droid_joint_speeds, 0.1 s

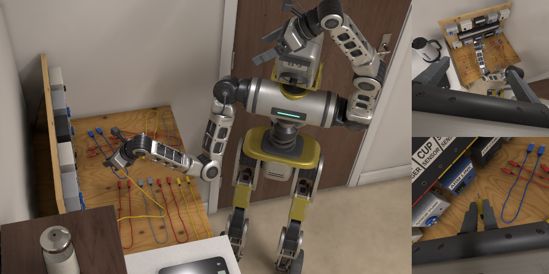R joints 27 2 50 113 -48 -92 27, 282 -595 133, -11 -67 -73, -99 17 0, 12. L joints 155 0 -85 36 -22 93 -25, 273 -103 735, 4 -75 -67, -99 6 -12, 110. Torso joints 472. Base. Camera 1516 1 1646, -69 -14 -71, -24 97 5

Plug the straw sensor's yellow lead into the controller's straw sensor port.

[-0.17, 0.35, 0.54, 0.58, 1.27, -0.39, -1.41, 1.00, 0.00, 0.01, 0.00, 0.01, 0.00, 0.00, 0.00, 0.00, 0.000, 0.000, 0.000, 0.00]
